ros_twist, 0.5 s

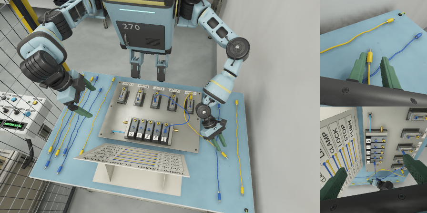R 622 -84 339, -9 36 -93, -97 -24 1, 110. L 616 495 51, 61 57 -55, 69 -73 0, 28. Base. Camera 944 226 911, -51 -7 -86, -15 99 1

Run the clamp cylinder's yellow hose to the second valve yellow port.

right_twist: {linear: {x: 0.000, y: 0.000, z: 0.000}, angular: {x: 0.00, y: 0.00, z: 0.00}}
right_gripper: {position: 0.110}
left_twist: {linear: {x: -0.006, y: -0.006, z: 0.008}, angular: {x: 0.00, y: 0.00, z: 0.00}}
left_gripper: {position: 0.028}
cmd_vel: {linear: {x: 0.000, y: 0.000}, angular: {z: 0.000}}
